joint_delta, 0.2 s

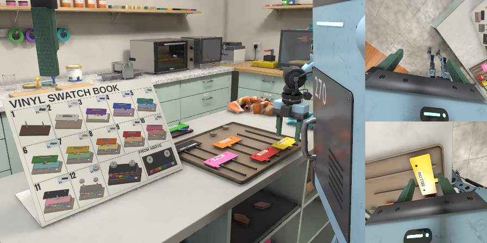R joints 95 134 -120 129 -110 64 -58, 63 -540 44, 0 0 -100, -84 54 0, 58. L joints -26 143 37 92 132 -81 30, 451 301 385, 0 0 -100, 0 -100 0, 110. Torso joints 518. Base. Camera 230 570 434, 18 -94 -30, -98 -19 0

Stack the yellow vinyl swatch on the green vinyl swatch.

R501498495499497497503500 L501500500500500500500500 B500500500
